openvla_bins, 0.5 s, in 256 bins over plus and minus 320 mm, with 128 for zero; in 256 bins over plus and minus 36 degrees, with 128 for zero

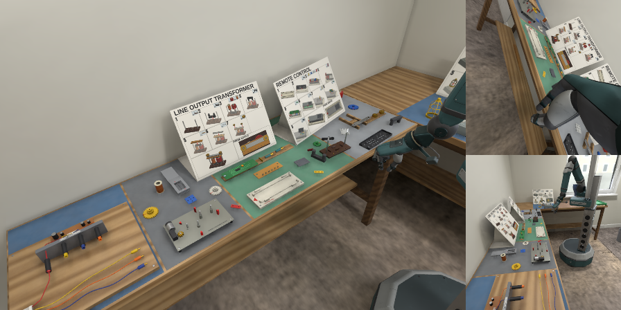R 543 45 1028, 13 68 72, -92 -19 35, 6, tips 16 26 125, 17 51 125, 6 44 75. Base. Camera 785, -6 -79 -61

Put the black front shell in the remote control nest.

131 123 133 128 135 133 76 128 121 128 127 139 128 128 128 128 128 128 128
